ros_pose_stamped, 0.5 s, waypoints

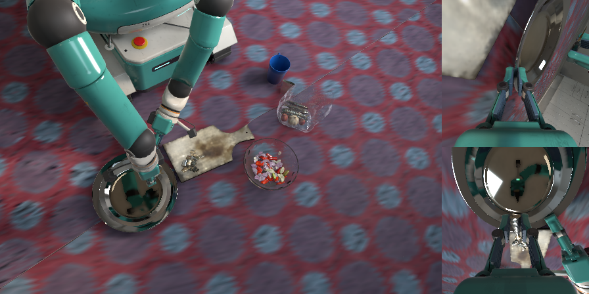R 544 -256 98, 0 0 -100, -99 11 0, 18. L 456 -205 34, 36 -69 -63, 40 -49 77, 6. Camera 886 -361 1052, -29 32 -90, 57 82 10
right_pose: {position: {x: 0.5442, y: -0.2557, z: 0.0975}, orientation: {x: -0.668, y: 0.744, z: 0.000, w: 0.003}}
right_gripper: {position: 0.0182}
left_pose: {position: {x: 0.4556, y: -0.2054, z: 0.0337}, orientation: {x: 0.861, y: 0.269, z: 0.074, w: 0.426}}
left_gripper: {position: 0.0065}

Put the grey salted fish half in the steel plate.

right_pose: {position: {x: 0.5328, y: -0.3167, z: 0.0415}, orientation: {x: -0.667, y: 0.745, z: -0.002, w: -0.001}}
right_gripper: {position: 0.0108}
left_pose: {position: {x: 0.4556, y: -0.2050, z: 0.0329}, orientation: {x: 0.861, y: 0.274, z: 0.071, w: 0.422}}
left_gripper: {position: 0.0044}
